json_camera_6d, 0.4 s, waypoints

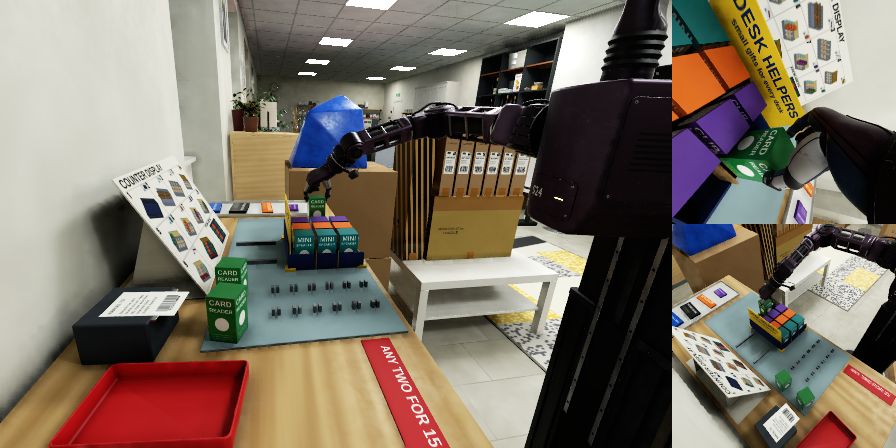R -63 -81 1019, -11 74 66, -98 4 -20, 31, tips 13 9 105, 13 68 105, 5 38 53, -8 35 47, -18 35 43. Base. Camera 386, 4 -95 -30
{"arm": {"position": [-0.063, -0.081, 1.019], "rotation": [0.178, 0.667, -0.724, -0.978, 0.041, -0.202], "gripper": 0.031, "thumb": [0.013, 0.009, 0.105], "index": [0.013, 0.068, 0.105], "middle": [0.005, 0.038, 0.053], "ring": [-0.008, 0.035, 0.047], "little": [-0.018, 0.035, 0.043]}, "base": [0.000, 0.000, 0.000]}

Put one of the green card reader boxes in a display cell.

{"arm": {"position": [-0.062, -0.076, 1.021], "rotation": [0.180, 0.668, -0.722, -0.978, 0.039, -0.207], "gripper": 0.016, "thumb": [0.014, 0.025, 0.103], "index": [0.014, 0.052, 0.103], "middle": [0.005, 0.038, 0.053], "ring": [-0.008, 0.034, 0.048], "little": [-0.018, 0.035, 0.043]}, "base": [0.000, 0.000, 0.000]}
